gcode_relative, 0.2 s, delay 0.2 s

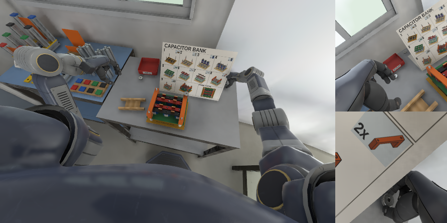R 718 -295 18, 0 0 -100, 98 22 0, 13, tips 15 27 124, 15 66 126, 6 44 67, -10 41 59, -21 40 54. L 402 321 280, 13 -17 -98, -98 10 -15, 40, tips 15 -19 124, 24 -74 126, 6 -74 126, -10 -40 66, -22 -39 59. Base. Head 12 63. Camera 96 13 660, 44 9 -89, 21 -98 0

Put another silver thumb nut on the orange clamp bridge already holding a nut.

T1 G91 G1 X-10.5 Y-2.0 Z21.5 A-1.0 B-0.1 C3.5 S0.0
T1 M100 (middle) 0.1 1.0 -0.7
T1 M100 (ring) 0.1 0.9 -1.8
